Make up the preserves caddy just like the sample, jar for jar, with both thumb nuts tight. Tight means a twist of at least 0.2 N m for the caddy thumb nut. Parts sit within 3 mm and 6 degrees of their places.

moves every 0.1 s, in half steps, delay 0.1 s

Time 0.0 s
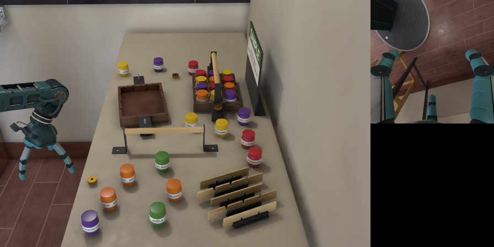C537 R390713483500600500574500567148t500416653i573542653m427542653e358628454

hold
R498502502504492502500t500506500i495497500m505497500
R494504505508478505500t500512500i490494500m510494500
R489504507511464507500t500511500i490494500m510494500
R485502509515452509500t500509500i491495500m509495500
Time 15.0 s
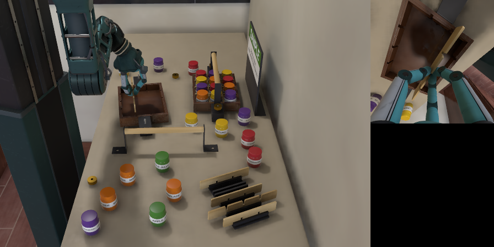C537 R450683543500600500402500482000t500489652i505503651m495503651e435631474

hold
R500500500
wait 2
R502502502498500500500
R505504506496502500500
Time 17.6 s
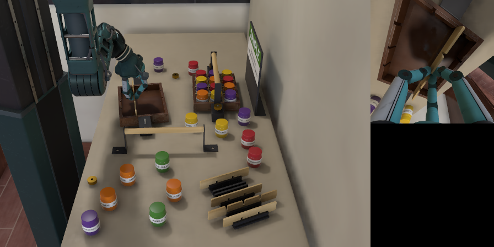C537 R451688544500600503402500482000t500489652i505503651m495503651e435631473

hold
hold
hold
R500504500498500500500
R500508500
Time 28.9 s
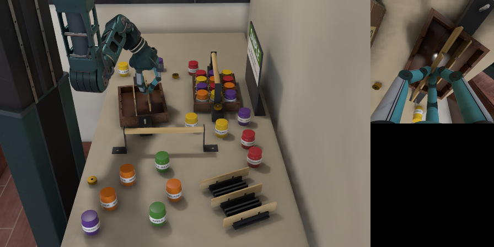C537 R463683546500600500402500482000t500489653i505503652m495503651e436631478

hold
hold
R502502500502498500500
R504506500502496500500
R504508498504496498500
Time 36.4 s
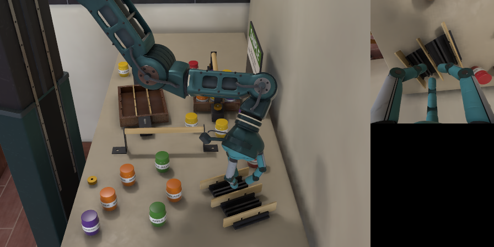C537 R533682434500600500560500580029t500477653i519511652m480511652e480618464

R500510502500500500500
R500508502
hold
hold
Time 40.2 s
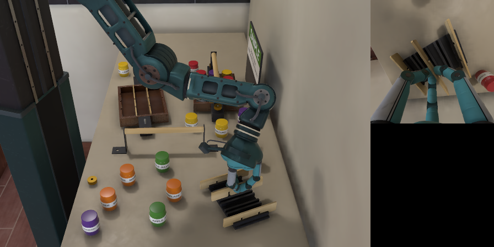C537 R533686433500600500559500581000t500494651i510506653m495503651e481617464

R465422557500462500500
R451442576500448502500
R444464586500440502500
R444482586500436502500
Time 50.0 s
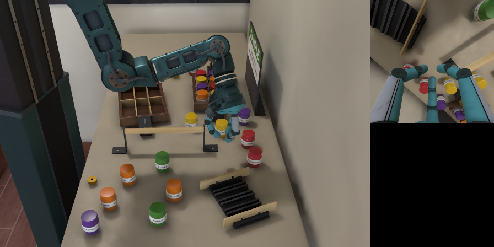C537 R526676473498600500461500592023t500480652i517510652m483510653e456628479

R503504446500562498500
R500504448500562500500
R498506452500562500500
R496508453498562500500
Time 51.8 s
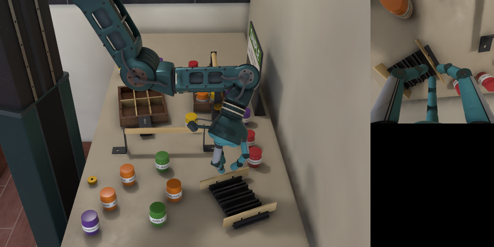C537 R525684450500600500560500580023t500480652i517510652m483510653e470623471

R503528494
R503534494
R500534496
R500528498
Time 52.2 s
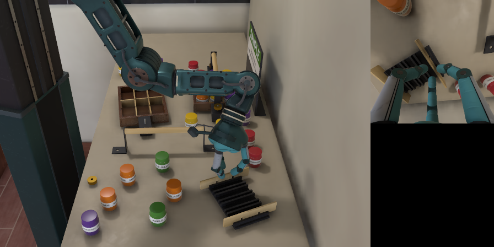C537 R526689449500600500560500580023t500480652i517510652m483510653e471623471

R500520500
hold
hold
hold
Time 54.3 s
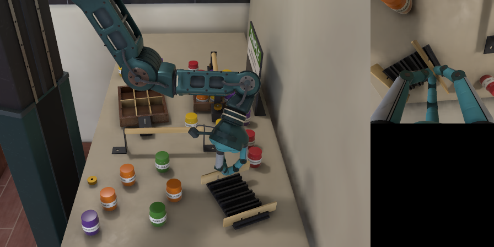C537 R526686450500600500557500582000t500494650i510506653m495503651e471623471

R516466544500448500500
R516476550500442500500
R515484554500440500500
R515488558500440500500
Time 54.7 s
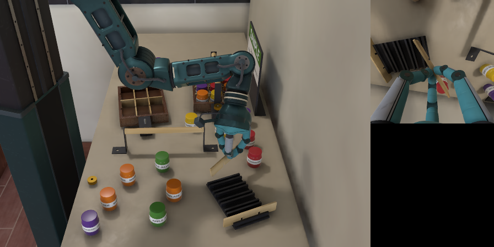C537 R529680459500600500522500598000t500494650i510506653m495503651e468624475

R513492561500442500500
R508496567500442500500
R504498573500442500500
R499500578500442500500
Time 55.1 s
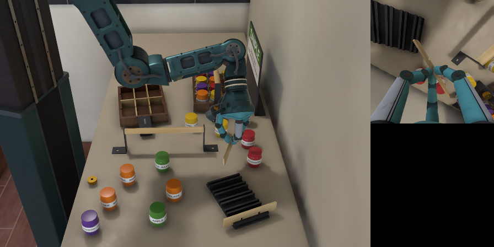C537 R532678473499600500479500598000t500494650i510506653m495503651e464626479

R493500582502440498500
R487500585502440498500
R480500589502442500500
R476500594502442500500
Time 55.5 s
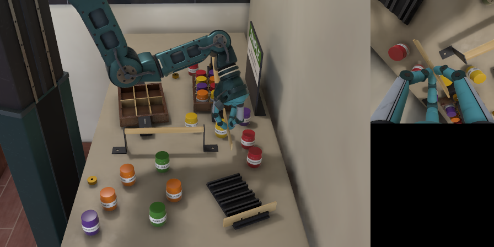C537 R530678490500600499439500579000t500494650i510506653m495503651e458627483

R466500595502444500500
R454500592500448500500
R442502589502452500500
R435506585502454500500
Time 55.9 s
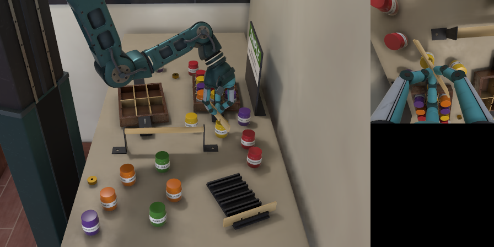C537 R521678510500600499413500549000t500494650i510506653m495503651e451629485

R427504580502454500500
R421502578502456500500
R414498567502456502500
R409494554502456502500
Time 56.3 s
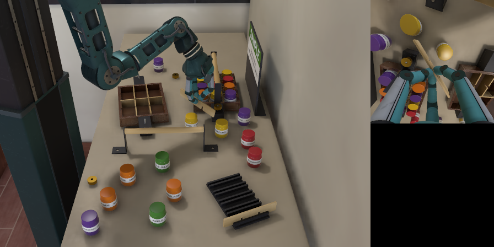C537 R505679527501600499401501517000t500495650i510506653m495503651e443630483

R406496544502456502500
R401500534502452502500
R398500523500448502500
R397500511500446502500
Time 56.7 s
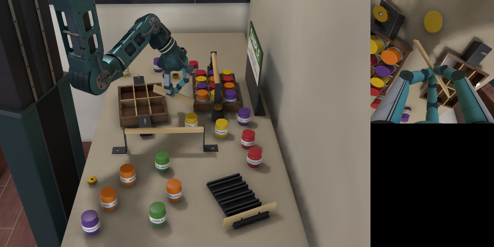C537 R484678536500600499402500482000t500495650i510506653m495503651e436631477

R404502500502446502500
R414506491502448502500
R433510488502456502500
R453512488502466502500
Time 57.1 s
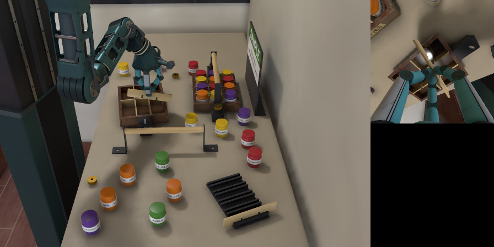C537 R465679536501600499416500446000t500495650i510506653m495503651e432630465

R473514492500480502500
R488516497500492502500
R498514500
R502508500
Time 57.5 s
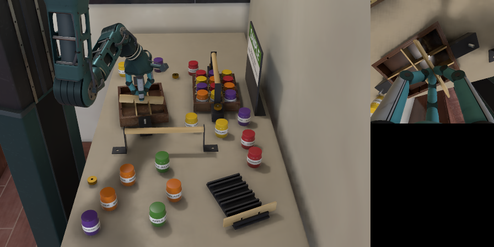C537 R460682534500600500424500435000t500495650i510506653m495503651e432629459

R502504500
hold
hold
hold
R500502502499500492500
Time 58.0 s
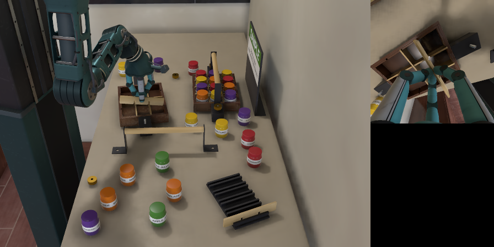C537 R460683534500600500424500435000t500495650i510506653m495503651e431629459

R498506502498498478500
R498508502498498476500
R502506500
R504506498500502496500
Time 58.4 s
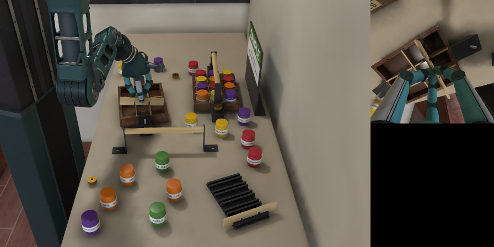C537 R459684534511599499425508435000t500495650i510506653m495503651e434629458

R506506497500506500500
R506504497500508500500
R508504497500508500500
R508504501
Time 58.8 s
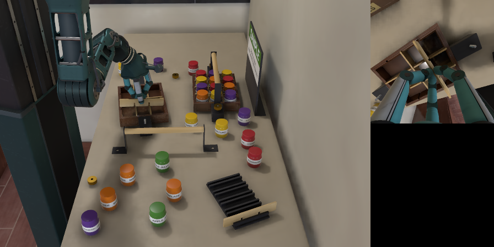C537 R459684534512599499422509438000t500495650i510506653m495503651e434629458

R508506505500500496500
R507506507501498494500
R508508505501498492500
R506508503501496494500
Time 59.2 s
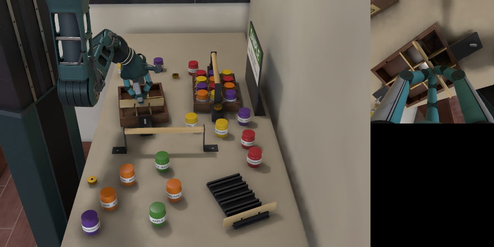C537 R459685534514599499422510438000t500495650i510506653m495503651e434629458

R506508499500492496500
R506506497500492498500
R504504494502492498500
R502504496500496496500
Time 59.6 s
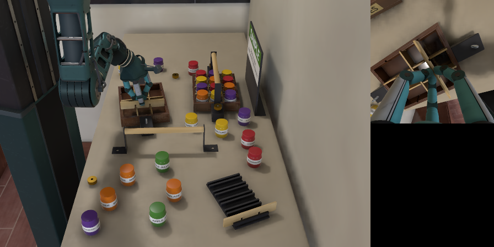C537 R460686534517599500425513435000t500495650i510506653m495503651e435629457

R500504498501504494500
R498504502500508496500
hold
hold
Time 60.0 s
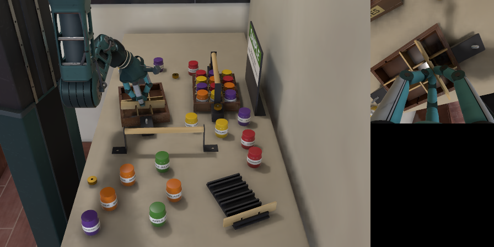C537 R460687534520598500425515436000t500494650i510506653m495503651e435629457

hold
R500498500
R500492500
R500486500500500498500
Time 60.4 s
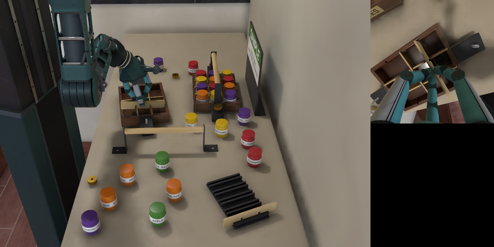C537 R460686534520598500424515436000t500495650i510506653m495503651e435629457

R500482500
R500478500501500494500
R500480500503498490500
R500492498503498490500
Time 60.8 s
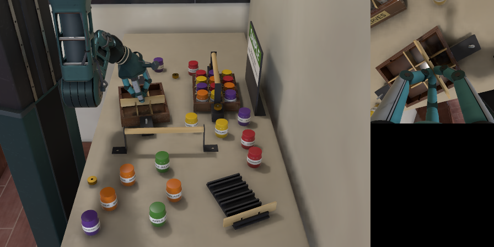C537 R460682534523597501425518436000t500495650i510506653m495503651e436629457

R502504498501498494500
R502508500
R500506500500498498500
R500504500
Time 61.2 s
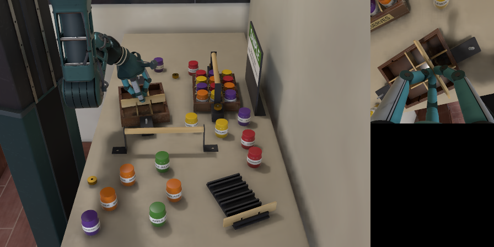C537 R460683534526596502427521436000t500495650i510506653m495503651e437628456

R500502500500500500500
hold
hold
R502500498497502506500
R504502498497506516500
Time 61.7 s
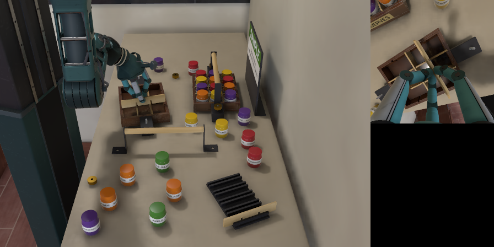C537 R460683534527596502427522435000t500495650i510506653m495503651e437628456

R506504499496506518500
R504506500
R502506502500498504500
R500504504500494502500
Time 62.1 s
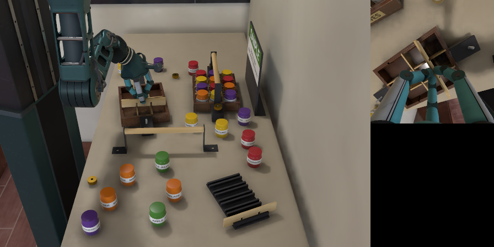C537 R461684534517598499423513437000t500495650i510506653m495503651e435629457

R500502504500492500500
R500502504500492500500
R500504502
R500504496500502498500
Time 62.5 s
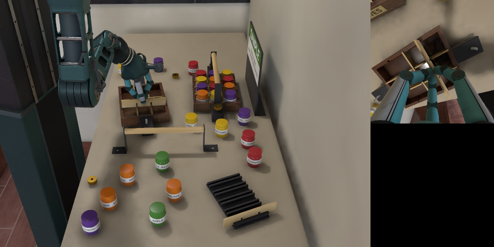C537 R461685534517599500426512434000t500495650i510506653m495503651e434629457

R501504494503504494500
R500506496503502494500
R500506500501502494500
R500506504500506496500
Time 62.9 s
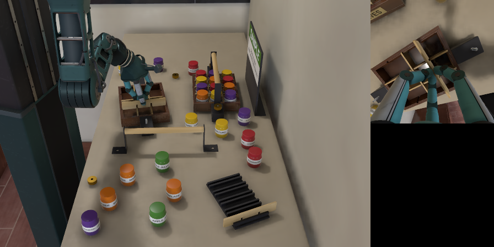C537 R461686534520598501426515435000t500495650i510506653m495503651e435628456

R499508506500510498500
R499508506500508500500
R500510504500504498500
R498512500500496496500
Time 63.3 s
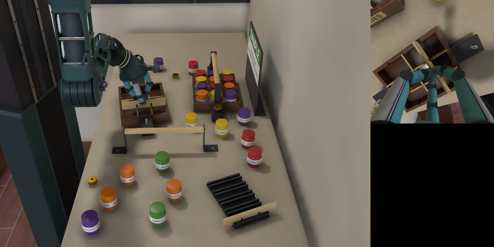C537 R461686534522598499423517438000t500494650i510506652m495503651e436629458

R502500502500500502500
hold
hold
hold
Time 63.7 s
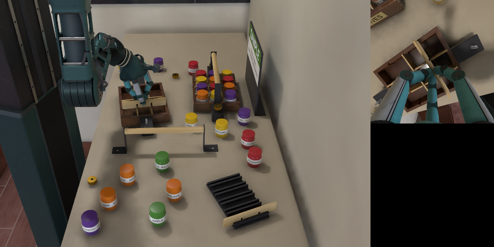C537 R461686534522598499423517438000t500495650i510506652m495503651e436629458

hold
R500502500
hold
R500498500
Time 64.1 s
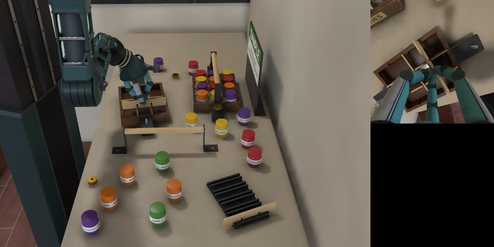C537 R461686534522598499423517438000t500495650i510506652m495503651e436629458

R500494500
R500492500
R500490500
R498486500
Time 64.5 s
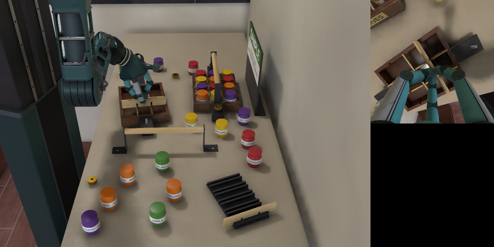C537 R461685534522598499423517438000t500495650i510506652m495503651e436629458

R498482498502498500500
R498492498
R496504496
R498508498
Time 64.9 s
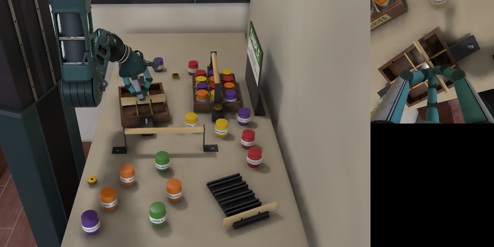C537 R460682534522598500423517438000t500495650i510506652m495503651e436629457

R500506500
R500504502502500500500
hold
hold
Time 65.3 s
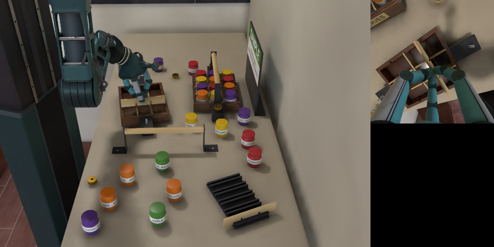C537 R460683534522598501424518438000t500495650i510506652m495503651e436629457

hold
R500500500498498504500
R502500504497496508500
R504500504499496508500
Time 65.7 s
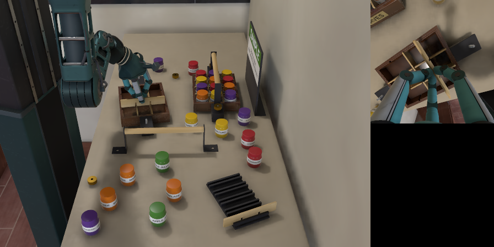C537 R460684534520598500424516437000t500495650i510506652m495503651e436629457

R502504502499498506500
R502506498500502502500
R502506496500506500500
R503504494500508500500
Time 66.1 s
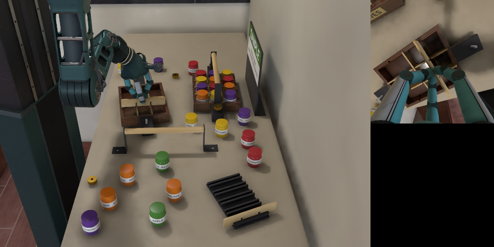C537 R461684534517599500423513437000t500495650i510506652m495503651e435629457

R502502496500508502500
R502502500500504500500
R500504504500498496500
R499506506501496494500
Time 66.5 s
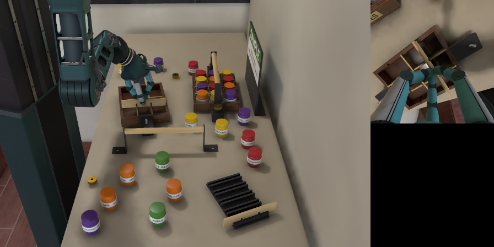C537 R461685534517599499421513440000t500495650i510506652m495503651e435629458

R500506504501498494500
R500504500501498494500
R500504496500494496500
R501506494500492498500
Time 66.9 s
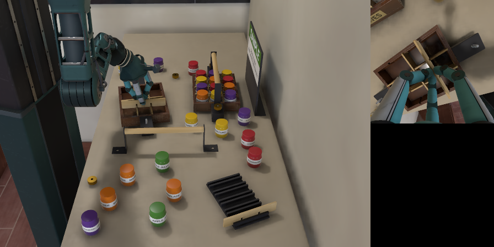C537 R461686535521598500423517438000t500495650i510506652m495503651e435629458

R501506492500492500500
R501508494500496498500
R500506500500502496500
R500506502501506494500
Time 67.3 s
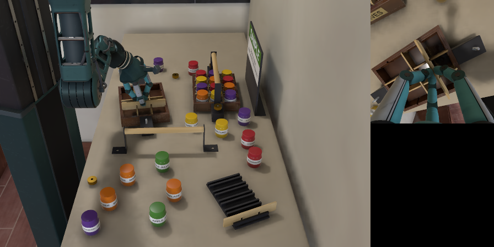C537 R461687534522597502426518435000t500495650i510506652m495503651e436628455

hold
hold
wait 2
R500502500
R500504502
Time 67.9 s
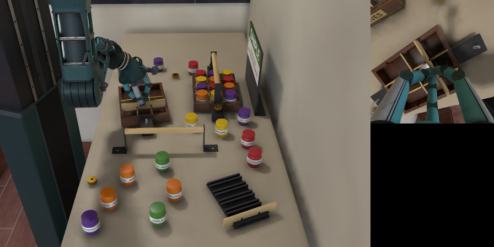C537 R460687534524597501425520437000t500495650i510506652m495503651e436629457

R500508502
R500510500
R500510500
R500508500
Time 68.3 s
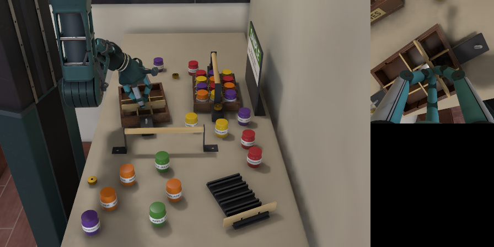C537 R460689534524597501425520437000t500495650i510506652m495503651e436629457

hold
hold
hold
Rt500522484i466480470m529483472
Rt500509493i480489485m515491487
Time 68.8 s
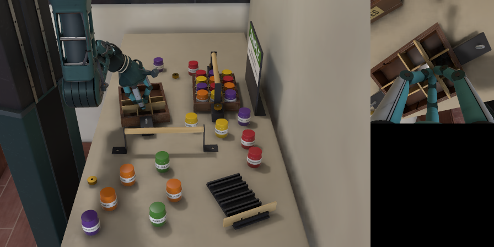C537 R460690534524597501425520437000t500495650i510506652m495503651e436629457

Rt500492501i499500497m496502499
Rt500487503i507504500m489507502
Rt500488503i507504500
Rt500491502i507504501m489506503
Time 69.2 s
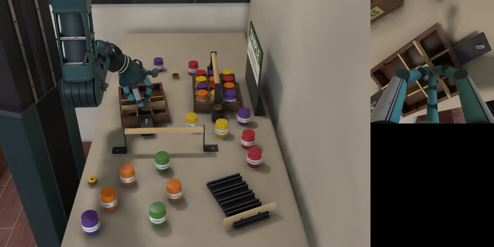C537 R460690534524597501425520437010t500485652i513508652m491505650e436629457

Rt500497500i503502500m489506503
Rm488507503
R498502500i499499500m488507504
Rm487507504
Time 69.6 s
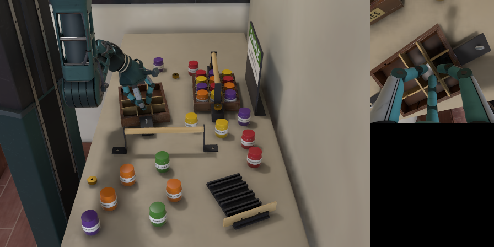C537 R461689534524597502425520437019t500480652i518510652m488507650e436629457

Rm487507505
Rm487508505
Rm486508505
Rm486508506
R496502500m485509506
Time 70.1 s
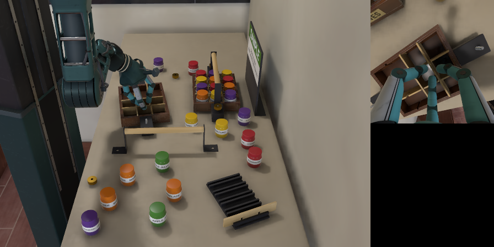C537 R461689534524597502425520437020t500480652i517510652m486508650e436629457

R494500499
R494496501m485509505
R496490502m485509505
R496482500m486508505
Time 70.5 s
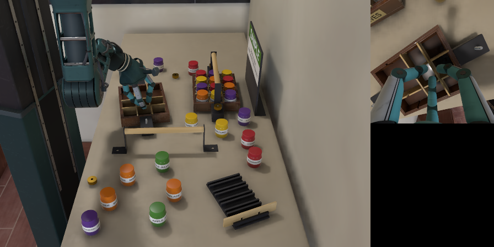C537 R461688534524597502425520437022t500480652i517510652m484509652e436629457

R496480500
R496482500m492505502
R498488500m498501500
Rm509495497
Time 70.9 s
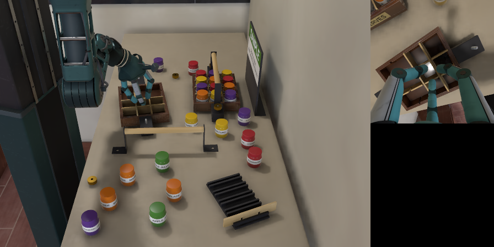C537 R460684534524597502425520437031t500480652i517510652m471516657e436629456

Rm511494496
Rm510494496
Rm505497498
R500496500
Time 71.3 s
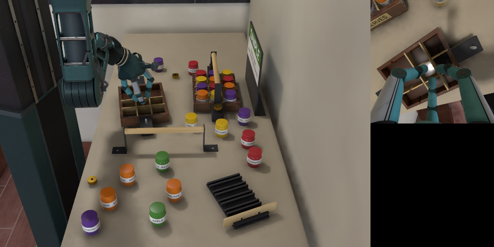C537 R460684534524597501425520437024t500480652i517510652m481511653e436629456

R500488500
R504474498500504502500
R508460495500508502500
R525456488500520502500
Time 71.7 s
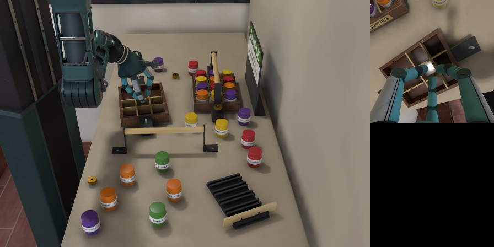C537 R461681534524597501424519438023t500480652i517510652m483510652e436629457

R550462474500538504500
R570474462500554504500
R576484454502560504500
R579492451502562502500
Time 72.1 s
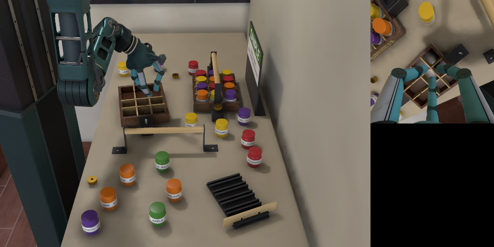C537 R470673529520598496410517459023t500480652i517510652m483510652e433629460

R579496443502562502500
R578498438502562502500
R576500434502562502500
R576498430502562502500
